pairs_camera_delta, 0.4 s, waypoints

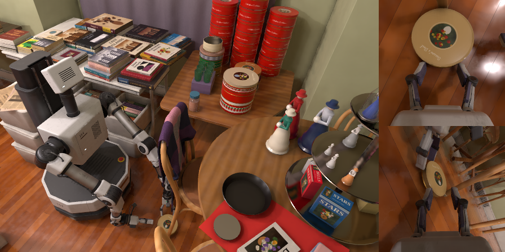R -255 623 1657, 94 19 27, 32 -23 -92, 42. L -149 606 1750, -1 97 23, -100 0 -6, 69. Camera 1671, 4 -73 -68

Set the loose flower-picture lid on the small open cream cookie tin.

R: position x=+0 y=+0 z=+0 | L: position x=+1 y=-3 z=-8 rotation rx=-1.7 ry=-0.4 rz=-0.3 grip=-1
